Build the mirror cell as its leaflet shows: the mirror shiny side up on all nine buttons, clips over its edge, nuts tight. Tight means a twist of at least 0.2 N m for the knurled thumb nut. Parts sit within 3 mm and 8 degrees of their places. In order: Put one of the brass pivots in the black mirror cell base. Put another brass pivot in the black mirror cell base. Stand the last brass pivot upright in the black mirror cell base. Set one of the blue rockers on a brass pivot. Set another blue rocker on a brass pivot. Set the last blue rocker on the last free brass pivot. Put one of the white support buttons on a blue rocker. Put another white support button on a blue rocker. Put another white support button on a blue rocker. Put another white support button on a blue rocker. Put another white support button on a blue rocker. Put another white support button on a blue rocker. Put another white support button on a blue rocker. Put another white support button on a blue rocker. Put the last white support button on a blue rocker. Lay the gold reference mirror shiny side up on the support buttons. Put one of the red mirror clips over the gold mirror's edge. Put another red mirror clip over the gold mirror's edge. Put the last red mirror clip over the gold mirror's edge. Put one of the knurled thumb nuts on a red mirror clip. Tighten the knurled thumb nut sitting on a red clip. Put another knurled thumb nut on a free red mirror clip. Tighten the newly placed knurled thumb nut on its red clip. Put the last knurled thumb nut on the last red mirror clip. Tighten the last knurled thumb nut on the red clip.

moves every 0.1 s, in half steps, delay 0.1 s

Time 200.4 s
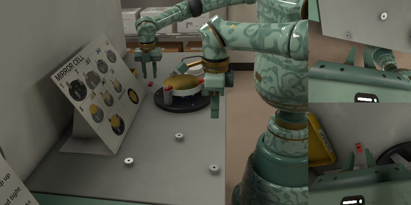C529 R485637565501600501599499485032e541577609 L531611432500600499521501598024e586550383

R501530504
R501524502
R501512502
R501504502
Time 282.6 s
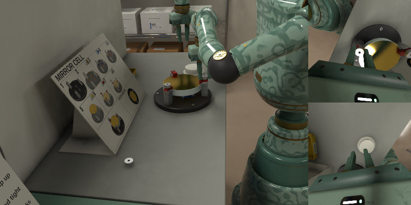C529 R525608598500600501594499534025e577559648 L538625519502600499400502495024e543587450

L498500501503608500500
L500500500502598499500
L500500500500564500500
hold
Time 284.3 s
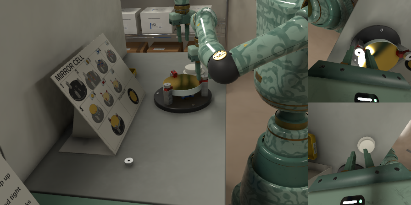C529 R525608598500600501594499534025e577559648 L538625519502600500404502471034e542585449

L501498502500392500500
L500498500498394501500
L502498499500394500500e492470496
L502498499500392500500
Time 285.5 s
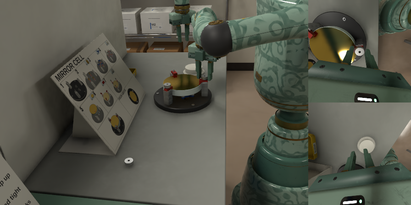C529 R525608598500600501594499534025e577559648 L539625521499600501588501452034e537564448

L500498500500392500500
L500498500500392500500
L502498499500392500500
L503498500502392499500
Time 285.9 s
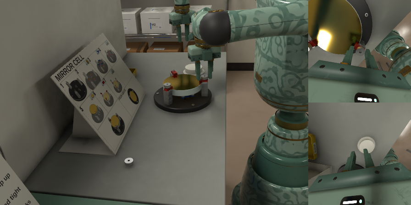C529 R525608598501600501594499534025e577559648 L538625522498600500596502528034e536557450

L503498500502392499500
L502500499500394500500e501472504
L502500499500394500500
L500500500500394500500
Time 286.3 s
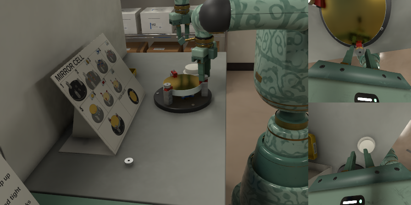C529 R525608598501600501594499534025e577559648 L538625521499600499549501587034e536550451

L500498500500392500500
L500498500500398500466
L502498499500438500500
L502498499500486500500
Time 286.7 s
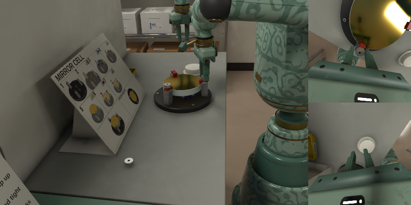C529 R525608598500600501594499534025e577559648 L537625521500600499475501597025e537543454

L502498499500542500500
L502498499500584500500
L502498499500602500500
L502498499500606500500e496542485
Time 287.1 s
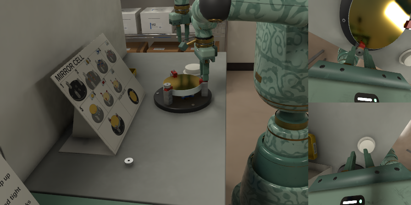C529 R525609598501600501594499534025e577559648 L537625521500600499495501600025e537544453

L502498499500604500500
L502498499500604500500
L502498499500606500500
L500498497500606500500
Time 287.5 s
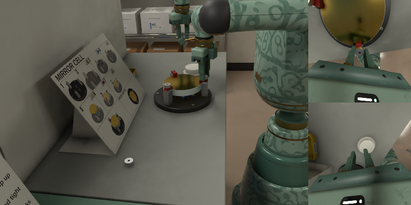C529 R525608598500600501594499534025e577559648 L538625522499600499565501576025e536552451

L500498497499604498500
L500498497499604498500
L500498497500606500500e502538493
L499498496500606500500
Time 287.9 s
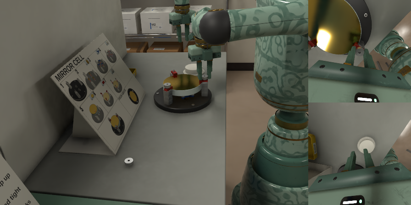C529 R525608598500600501594499534025e577559648 L539625522499600500600501509025e536558450

L499498496500606500500
L497500497500604500500
L497500497500604500500
L499500496500604500500e506536495
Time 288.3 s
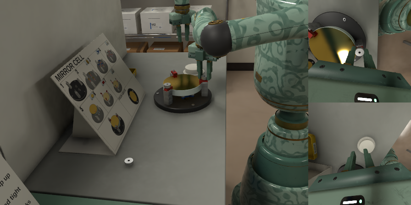C529 R525608598500600501594499534025e577559648 L540625521500600501578501438025e537566449

L499498496500604500500
L499498496500606500500
L497498497500606500500
L499500498501604502500e508536501
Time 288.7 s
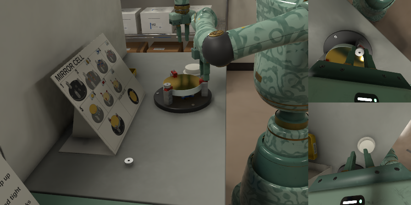C529 R525609598500600501594499534025e577559648 L540625520501600501514501401025e538573448

L499500498501604502500
L499500498500602500500
L499500498500586500500
L499500498500568500500e510526502
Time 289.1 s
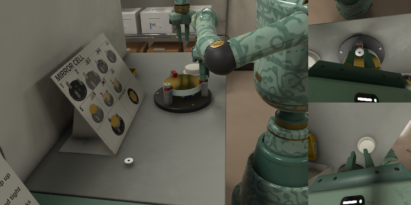C529 R525608598500600501594499534025e577559648 L540625519501600500442501419025e540579449

L499500498500558500500
L499500498502556499500
L499500498502556499500
L499500498500556500500
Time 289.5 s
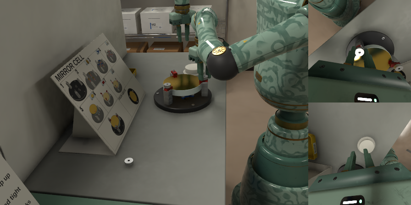C529 R525608598500600501594499534025e577559648 L539625519502600500412501453025e541584449

L499500498500558500500
L500500500500554500500
L500500500500540500500e507518505
L500500500501528502500
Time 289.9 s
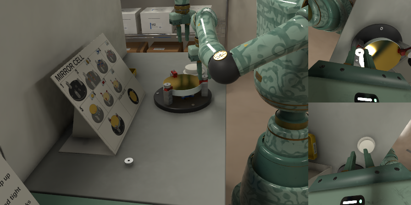C529 R525608598500600501594499534025e577559648 L538625519502600499400502491024e542586450

L500500500501522502500
L500500500500496500500
hold
hold
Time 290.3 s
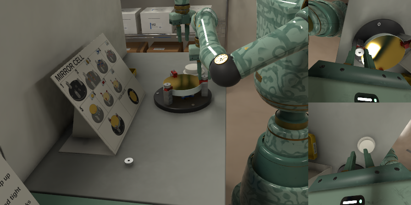C529 R525608598500600501594499534025e577559648 L538625519501600500400502502024e543588450

hold
hold
L500500500500524500500
L500500500500548500500
L500500500500556500500
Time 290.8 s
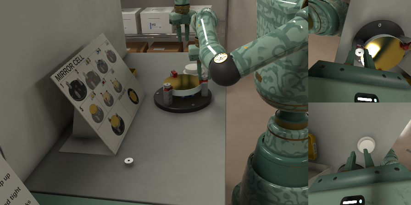C529 R525608598500600501594499534025e577559648 L538625519502600499400502505024e543588450

L500500500500550500500
L500500500500538500500
L500500500500526500500e507514505
L500500500500516500500
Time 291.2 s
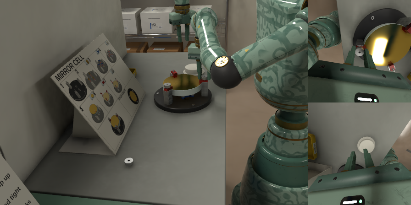C529 R525608598500600501594499534025e577559648 L538625520501600499408502539025e544591451

L499500498500512500500
hold
hold
L500500500500518500500
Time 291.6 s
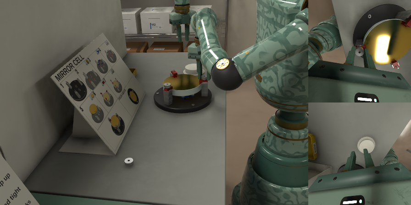C529 R525608598500600501594499534025e577559648 L538625520502600499412502547024e545592452

L500500500500534500500
L500500500500540500500
L500498500500538500500
L500498500500526500500
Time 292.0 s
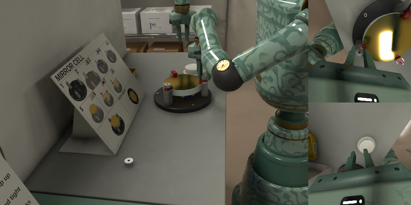C529 R525608598500600501594499534025e577559648 L537625520501600499422502562025e546594452

L502498499500516500500
hold
hold
hold
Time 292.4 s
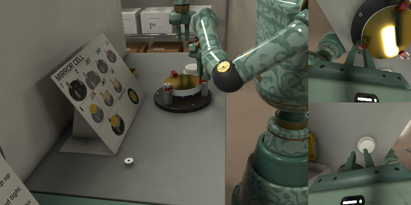C529 R525608598501600501594499534025e577559648 L537625520501600498431502572025e546594452

hold
L503498500500502500515
L503500500500502500509
hold
L500500500
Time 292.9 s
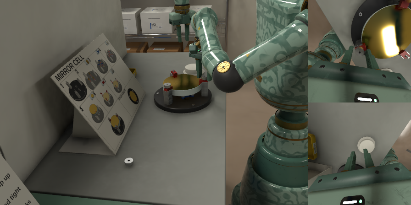C529 R525608598500600501594499534025e577559648 L538625520501600498431502573034e546594453

L500492500
L500478500
L500466487500490500500
L498458463500474500500
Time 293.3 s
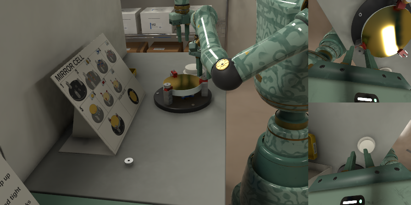C529 R525608598500600501594499534025e577559648 L537622520501600498431502572034e545593453

L496466436500456500500e491462432
L494482411500440500500e504472411
L494492401500432500500e515478399
L494494399499430498500
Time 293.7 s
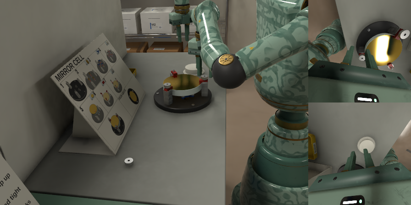C529 R525608598500600501594499534025e577559648 L536617505501600499410501544034e543585440

L494494399499430498500
L494494396499428498500
L496492397500428500500
L496492397500428500500
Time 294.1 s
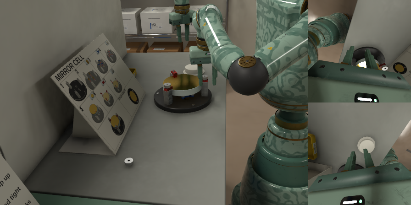C529 R525608598500600501594499534025e577559648 L536616484501600500400501495034e549579419

L495492400499430498500
L495492403499432498500e561478426
L495492403499430498500e565480434
L495492403499432498500
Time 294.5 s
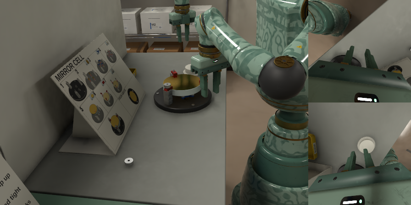C529 R525608598500600501594499534025e577559648 L535614463502600501415502447034e562574401

L495492403497432500500
L495492403498430501500
L495492409498434501500
L494494417500442500500
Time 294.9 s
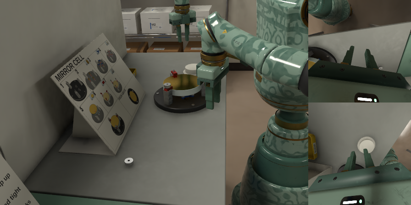C529 R525608598500600501594499534025e577559648 L535612443501600501452502412034e576569389

L495494434499456498500
L497496456499470498500
L498498476498484501500
L500500490498494501500
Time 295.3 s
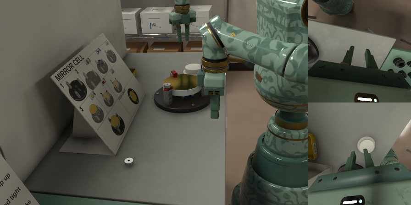C529 R525608598500600501594499534025e577559648 L534611431501600502479502402034e585565384

hold
hold
B500500499
B503500490
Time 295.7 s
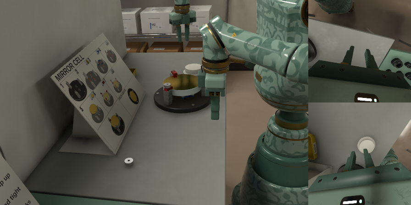C529 R525608598500600501594499534025e577559648 L534611431501600501480501402034e586565383

B507499473
B511498455
B515498443
L500498503 B516498439
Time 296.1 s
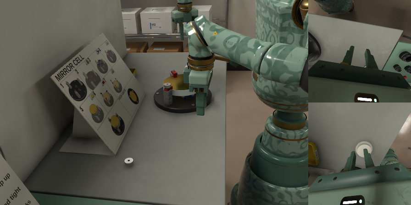C529 R530608607501600501597499525025e584559651 L523611440501600501471501404034e574565387

B514498444
B511498455
B507499473
hold
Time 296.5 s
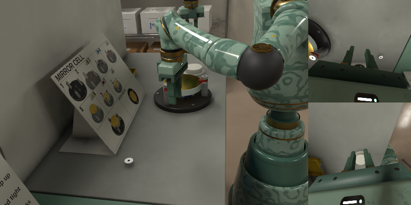C529 R538608621501600501599499511025e600559657 L507611457501600501457501410034e548565397

hold
hold
hold
hold
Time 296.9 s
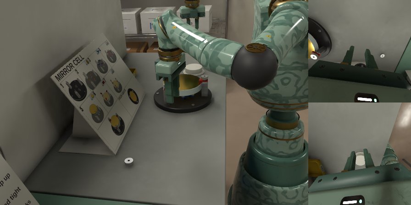C529 R539608621501600501599499510025e602559657 L507611457501600501457501410034e546565399

hold
hold
L495504494500494500500
L485508489500484500505
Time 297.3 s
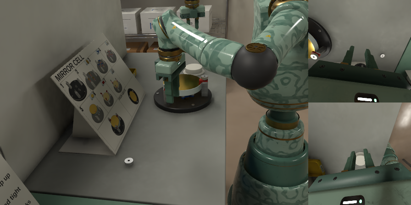C529 R539608622501600501599499510025e602559657 L506611457501600501457501410034e546565399

L472516479500470500500
L460522468500458500500
L448528455500446500500
L438534450500436500500
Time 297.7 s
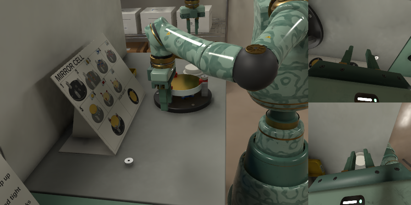C529 R539608622501600501599499510025e602559657 L500615452501600501480501402039e546566398

L436536447498432501500
L436536447500432503504
L436534447500430503500
L440534449500432503500
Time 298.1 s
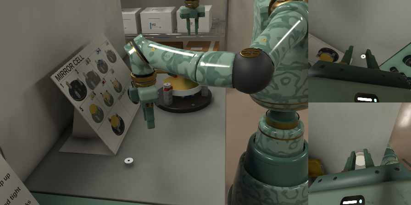C529 R539608622501600501599499510025e602559657 L486623442501600502529501404043e545568400

L444534451498436501500
L446534454498440501500
L455536462500452503500
L469536471500466503500
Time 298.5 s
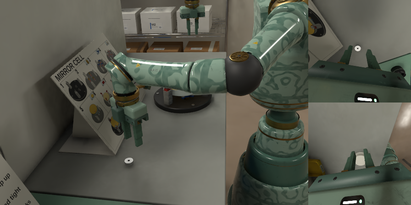C529 R539608622501600501599499510025e602559657 L475631432501600501568501426043e540571404

L483534486498482501500
L492528496
L498516501
L500504500500500503500
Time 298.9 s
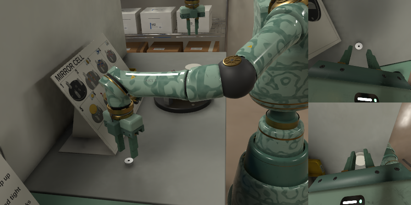C529 R539608622501600501599499510025e602559657 L471637430500600501576501435043e538574407

hold
hold
L500508500
L498518501
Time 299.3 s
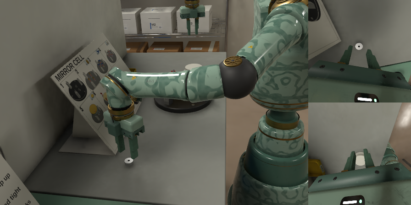C529 R539608622501600501599499510025e602559657 L471638430499600501576501435043e539574407

L500528503
L501534504
L501530502
L501522502
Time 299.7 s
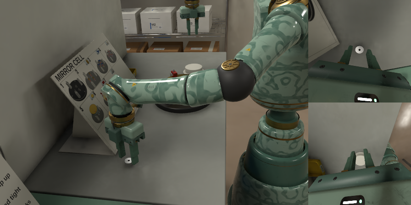C529 R539608622501600501599499510025e602559657 L471644430499600501576501435043e538577408

L500510500
hold
hold
L500498500500498500460
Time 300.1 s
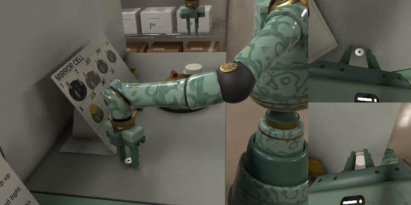C529 R539608622501600501599499510025e602559657 L471646430499600501576501435043e538578409

L500500500500498500460
L500500500500500500475
hold
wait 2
L502488499
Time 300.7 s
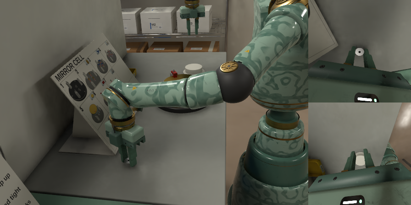C529 R539608622501600501599499510025e602559657 L471646430499600501576501435025e538578409

L503472503
L508450519500494500500
L516436541500486500500
L526438572500476500500
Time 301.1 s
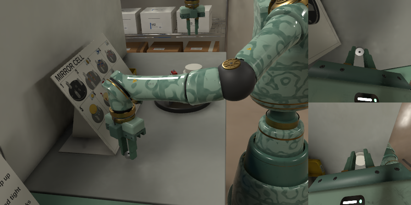C529 R539608621501600501599499510025e602559657 L472639433499600501578502437025e538576407

L532446598502468499500
L537460614500464497500e476478518
L541466622500462497500e470484527
L542470623502462499500e465488534
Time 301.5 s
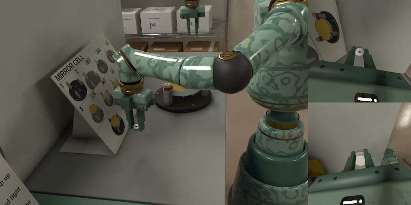C529 R539608622501600501599499510025e602559657 L478629453498600500590501457025e536572408

L544470622502462499500
L545474621502462499500
L544476619502462499500
L544474619502462499500
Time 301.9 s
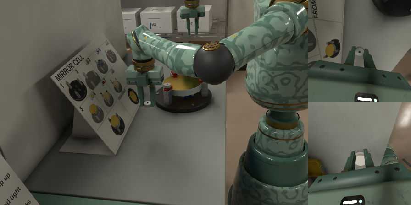C529 R539608622501600501599499510025e601559657 L487623479498600500599502483025e529569416

L544470619500462500500
L543470618500462500500
L543470618502460499500
L540472615502460499500
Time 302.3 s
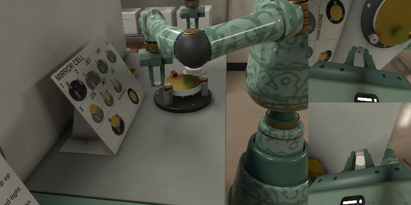C529 R539608622501600501599499510025e601559657 L495618504498600500599502511025e519564432

L541474616502462499500
L543474618500462500500
L544474617501462502500
L541486609503464500500
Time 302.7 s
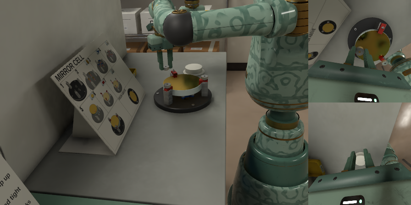C529 R539608622501600501599499510025e601559657 L504612528499600499592502538025e513557453

L538504596503468500500e503498591
L526524566503478500500
L513536538503488500500
L504536515
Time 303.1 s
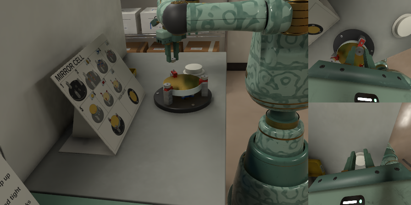C529 R539608622501600501599499510025e602559657 L510614546499600499583501555025e513555471

L500528503500498500500
L499514498
L500504500
hold
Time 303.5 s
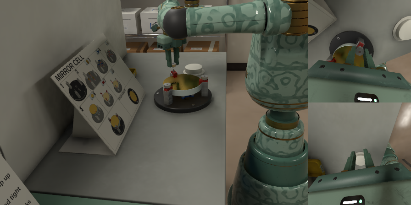C529 R539608622501600501599499510025e602559657 L510619547499600499582501557025e514559474

hold
L502500499
L502504499
L500506500
L500508500
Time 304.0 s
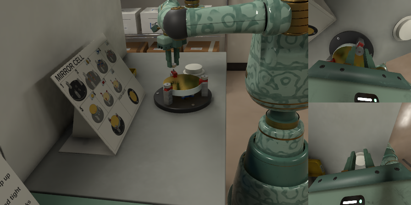C529 R539608622501600501599499510025e602559657 L510620547499600500582501557025e514559474

L501508502
L501508502
L500508503
L500508500
